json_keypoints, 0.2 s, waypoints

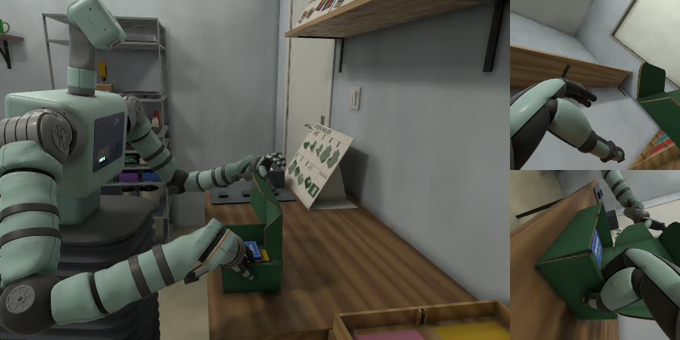R 482 -209 848, 46 20 -87, -3 98 21, 5, tips 10 29 104, 15 44 105, 3 48 105. L 551 63 994, 41 -84 -36, -20 30 -93, 75, tips 12 4 104, 18 -83 105, 3 -83 105. Camera 490 -896 1276, 0 96 -27, 100 1 2
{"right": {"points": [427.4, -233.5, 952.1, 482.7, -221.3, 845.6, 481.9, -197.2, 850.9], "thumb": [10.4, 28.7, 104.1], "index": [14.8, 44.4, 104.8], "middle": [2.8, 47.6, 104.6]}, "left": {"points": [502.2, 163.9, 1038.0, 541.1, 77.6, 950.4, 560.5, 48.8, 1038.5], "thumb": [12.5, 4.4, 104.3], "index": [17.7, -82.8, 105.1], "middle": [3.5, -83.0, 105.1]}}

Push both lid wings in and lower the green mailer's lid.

{"right": {"points": [430.1, -221.1, 952.4, 485.5, -207.8, 846.3, 485.4, -188.3, 850.6], "thumb": [15.7, 52.6, 93.9], "index": [16.8, 29.1, 97.4], "middle": [3.5, 40.4, 100.8]}, "left": {"points": [502.1, 163.9, 1038.1, 541.1, 77.6, 950.4, 560.4, 48.8, 1038.5], "thumb": [12.6, 4.3, 104.4], "index": [17.6, -82.5, 105.0], "middle": [3.5, -83.2, 105.0]}}
